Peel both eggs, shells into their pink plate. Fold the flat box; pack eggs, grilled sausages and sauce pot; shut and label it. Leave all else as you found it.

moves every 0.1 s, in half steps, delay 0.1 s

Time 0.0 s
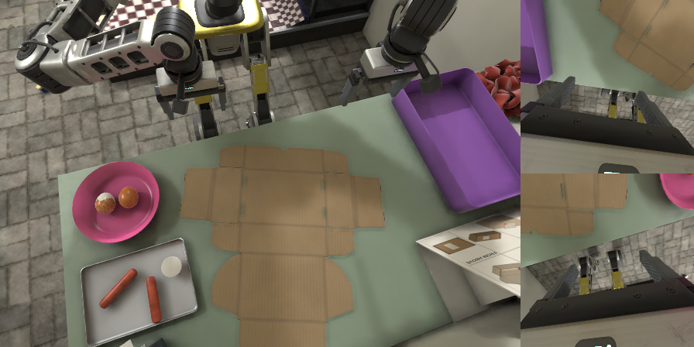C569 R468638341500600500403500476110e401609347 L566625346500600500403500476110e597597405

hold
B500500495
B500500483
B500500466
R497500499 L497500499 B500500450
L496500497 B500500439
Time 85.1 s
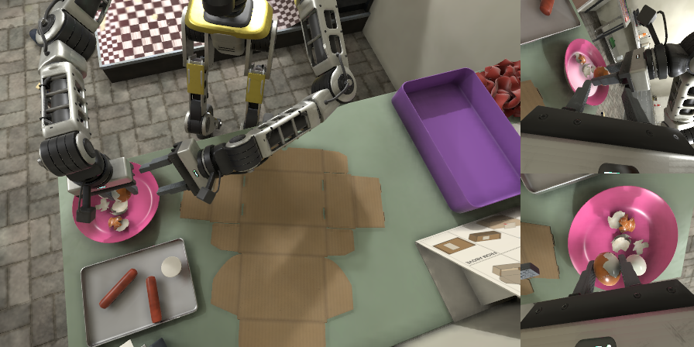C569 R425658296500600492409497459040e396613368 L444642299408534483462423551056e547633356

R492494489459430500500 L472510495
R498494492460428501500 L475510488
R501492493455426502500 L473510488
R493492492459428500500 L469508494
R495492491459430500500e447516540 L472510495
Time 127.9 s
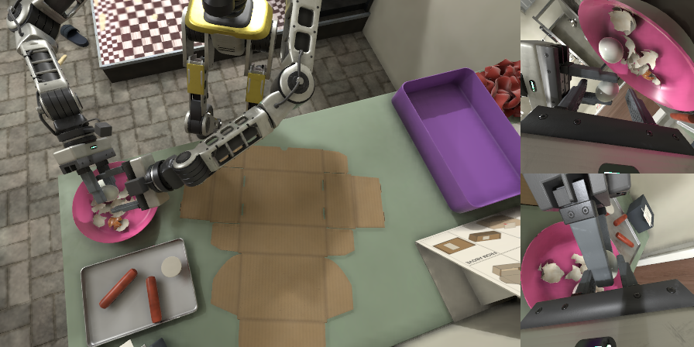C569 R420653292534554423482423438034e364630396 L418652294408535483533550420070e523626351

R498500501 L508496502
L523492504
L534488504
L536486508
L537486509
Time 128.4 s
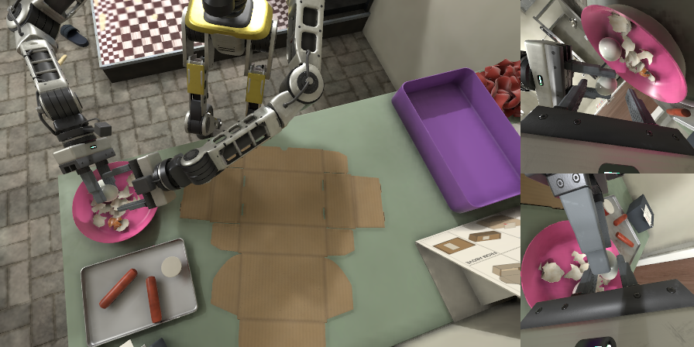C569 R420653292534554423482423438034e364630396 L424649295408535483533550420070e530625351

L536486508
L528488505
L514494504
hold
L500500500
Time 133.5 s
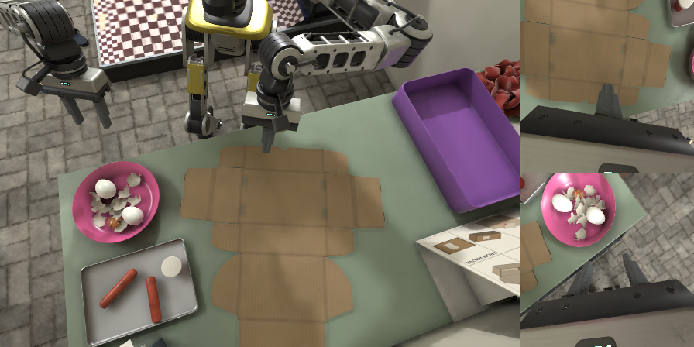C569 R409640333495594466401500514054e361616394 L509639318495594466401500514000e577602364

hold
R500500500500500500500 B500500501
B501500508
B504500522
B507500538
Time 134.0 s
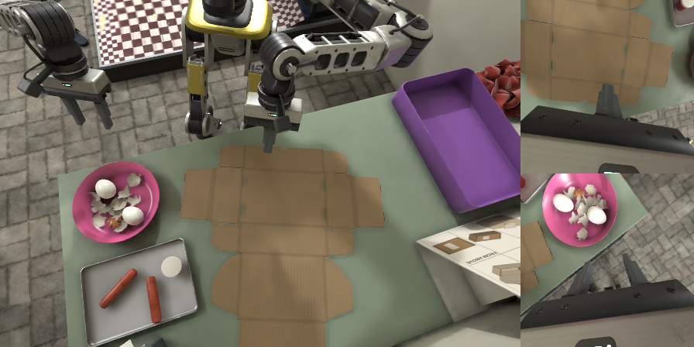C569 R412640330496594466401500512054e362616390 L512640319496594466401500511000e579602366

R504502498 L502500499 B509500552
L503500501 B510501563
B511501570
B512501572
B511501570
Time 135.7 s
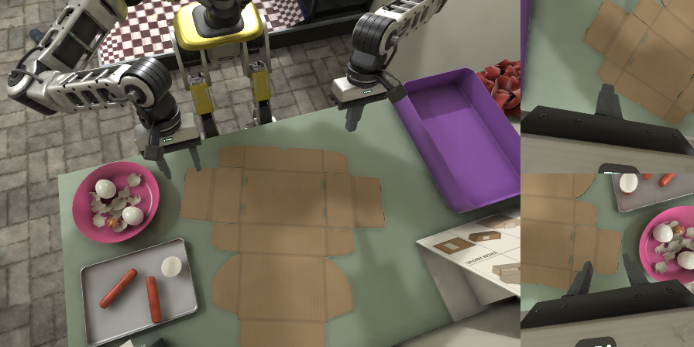C569 R464640304510594467405500470054e394616339 L559640334510594467405500470000e601602404

hold
R505518477495508498460 L509514458496506500500
R514538454487518498460 L521530418490514499500
R517550443486522499460 L526540397490516499500
R517546443486520499475 L524538398489516497500
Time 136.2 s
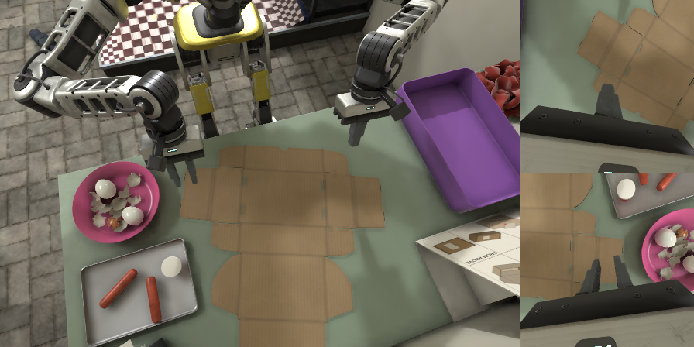C569 R465645298508592461402499478014e395618338 L562644323509593463403500476000e600604402

R515544444486520496500 L523536401487518498500
R515546444486522496500 L523538401487518498500e473514458
R516546446485522497500e529520495 L524536398487516498500
R514544451486518499500 L524534398487516498500
R510542465490514499500 L523536401487518498500
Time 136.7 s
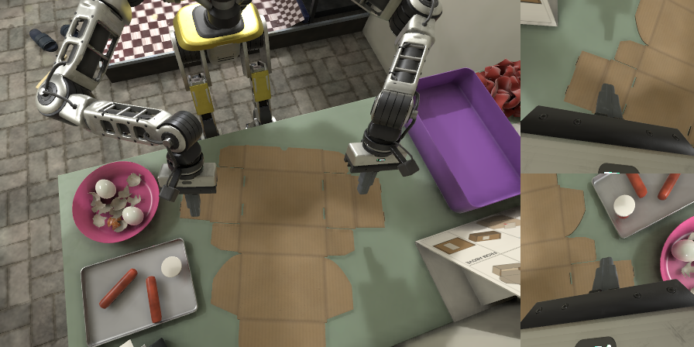C569 R469658282500586448400499499000e404625337 L569654294503588453400499492000e590609388

R506542478493510499500 L522542403487516498500
R502536487 L517542418488514500500
R501530493497502499500 L514546438492510498500
R501526497 L509544466495506498500
R501524502 L504540486
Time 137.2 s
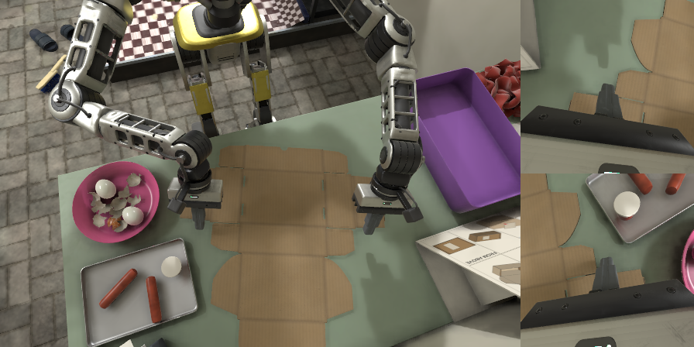C569 R470667279498584446400500504000e406629337 L572665276498585447400500503000e578615378

R501520502 L502534499
R501516502 L498528501
R498512501 L500516500
hold
R500500500
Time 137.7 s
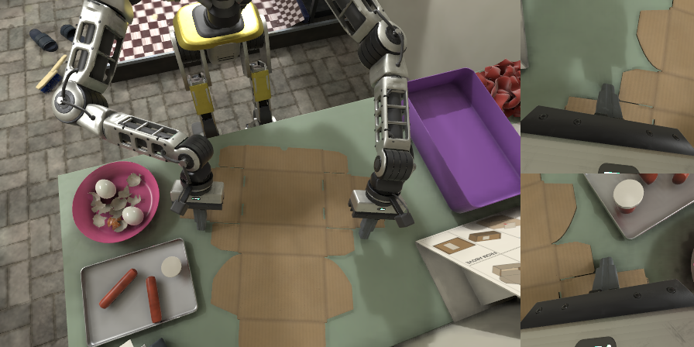C569 R470671279498584445400500504000e406631338 L573671275498584446400500504000e575618377

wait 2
R501500502 L502502508500498500500
R501500506500498500500 L502502517500496500500
R500500513500494500500 L502502533500494500500
R500500521500492500500 L503502546502494499500
R501500522500490500500 L500502559503492501500
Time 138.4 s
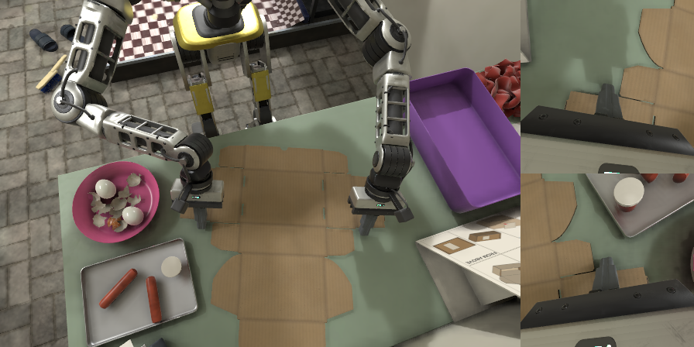C569 R470671280499584445400500502000e405631339 L573671278500583445400500501000e580619380

R501500522500488500500 L499502564501488502500
R502500520500488500500 L496502568501486502500e547494552
R502500517500486500500 L498502572502486499500
R504502516500484500500 L496500573502484499500
R505500518500484500500 L497500574501484502500
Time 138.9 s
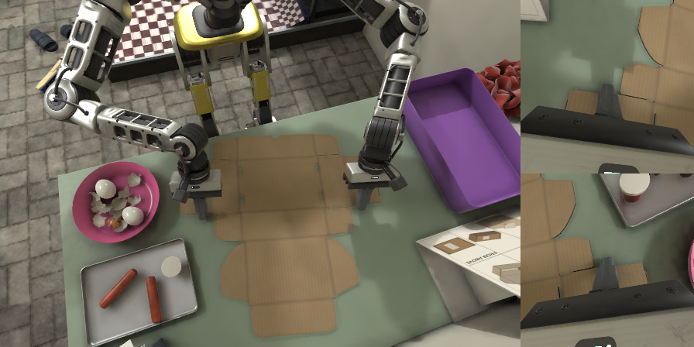C569 R471671286506584446401500489000e400631341 L573671297507584445401501489000e595619396

R505500518500484500500e486492503 L495502574501484502500
R506500519500484500500 L495502571503486501500
R507500517500486500500 L494502565503486501500
R506502515502488499500 L494502560503488501500
R505500513502490499500 L496500550502490499500
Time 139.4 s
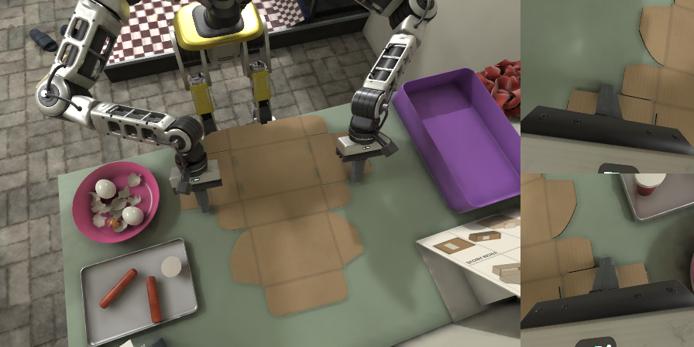C569 R473671291513584447403500476000e396630342 L572671316514584447403500475000e601619408

R504500511500492500500 L497500540500492500500
R504500507500494500500 L497500527500494500500
R502502504500496500500 L498502517
L499502507
hold
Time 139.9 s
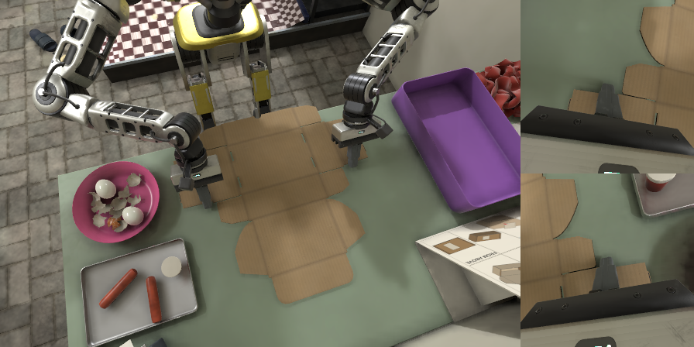C569 R473671293517584448405500470000e395630342 L571671324517584448405500470000e602619412

R500500500
L500500500500498500500
hold
hold
B499500500
B490500500
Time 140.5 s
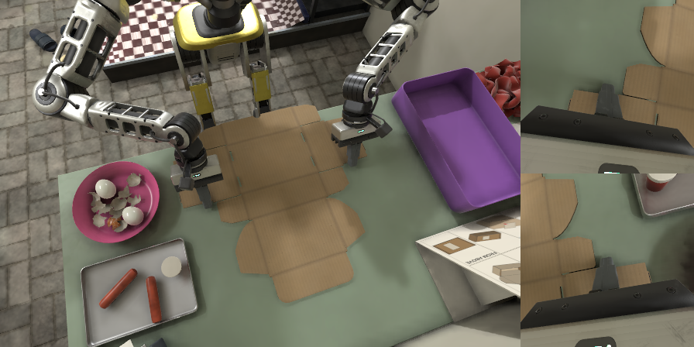C569 R473671293517584448405500470000e395630342 L571671324517584448405500469000e602619412

B475500500
B462500500
B457500500
B463500500
B479500499
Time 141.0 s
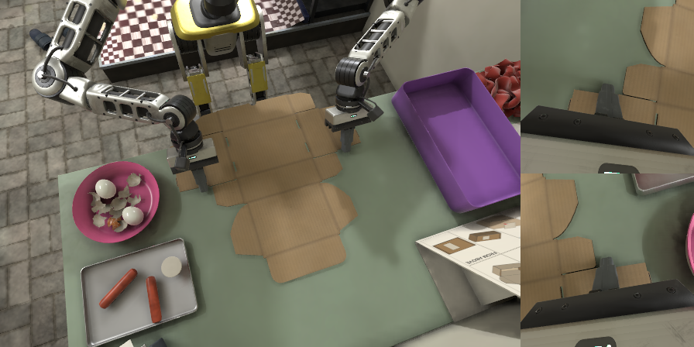C569 R469671308517584448405500470000e390630359 L566671339517584448405500469000e597619429

hold
R501504497
hold
hold
hold
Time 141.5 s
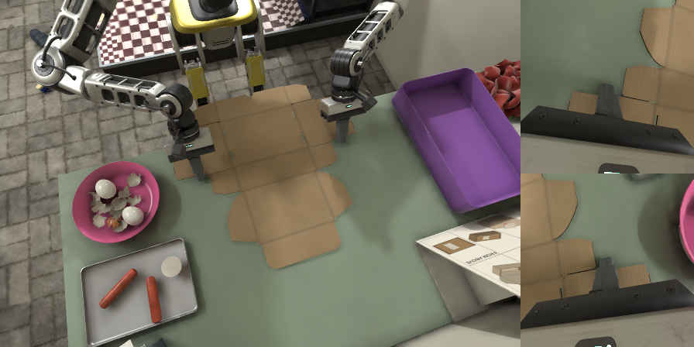C569 R468671311517584448405500470000e389630360 L565671342517584448405500469000e597619430

hold
R500460500 L486466508497500499500
R503422496503502496500 L466438516495500498500
R504416482515512481500 L440450528492500498500
R506442465531522465500 L417482536491500496500
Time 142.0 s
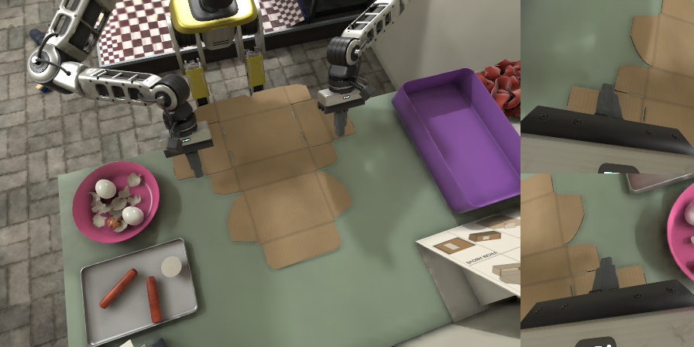C569 R468659310520585451404507474000e390626359 L559663345518582445405500469000e597617429

R507460455539530454500 L405500543489500497500
R510470456541536450500 L404500546486500496500
R509484463540542453500 L406500545486500496500e469528451
R510494467540546456500 L406498545488502495500e461528441
R511500471541546457500 L408498544489502497500e448536437
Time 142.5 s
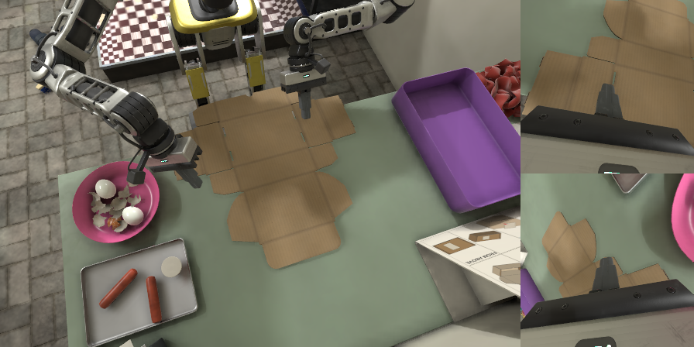C569 R470653299544585471415549517000e392627358 L534662357520574436405500470000e590624418

R511502471539548458500 L414504543489500497500e441542439
R511500471539548458500 L437518530492500498500
R512500473541546459500e508514502 L460530519495500498500
R515504478546542463500 L482534510
R518510483552536467500 L495530503
